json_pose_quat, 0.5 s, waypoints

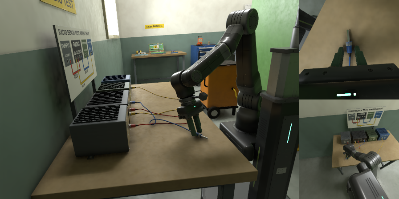R -188 400 20, -28 -20 -94, -59 80 0, 28. Base. Camera -857 632 414, 94 -6 -33, -9 -99 -6
{"arm": {"position": [-0.188, 0.400, 0.020], "rotation": [0.166, 0.308, -0.935, 0.055], "gripper": 0.028}, "base": [0.000, 0.000, 0.000]}

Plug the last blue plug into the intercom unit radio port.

{"arm": {"position": [-0.189, 0.400, 0.017]}}
